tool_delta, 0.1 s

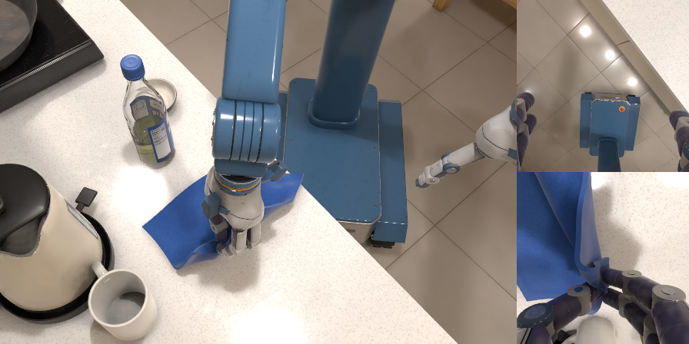R -32 686 287, -12 98 -14, 64 -3 -77, 0, tips 0 -9 145, 12 7 145, -12 5 148. L 309 576 321, 0 100 0, -100 0 8, 126, tips 0 75 145, 12 -74 147, -12 -74 147. Camera 765, 2 86 50, 100 -2 0

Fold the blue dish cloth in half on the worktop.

R483468493497504475500t500530481i500480490m500473484 L501501501
